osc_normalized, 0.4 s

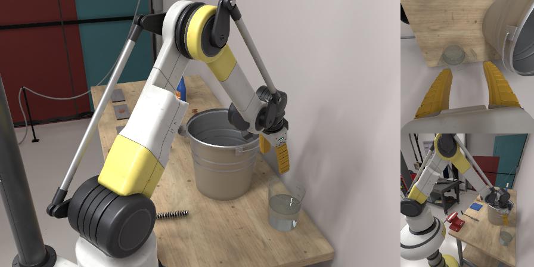R 668 -111 250, 33 -3 -94, 54 82 17, 78. Camera -409 -411 999, 76 40 -51, 47 -88 1

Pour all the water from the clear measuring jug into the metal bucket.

[0.104, -0.128, -0.218, 0.076, 0.088, -0.066, -0.40]
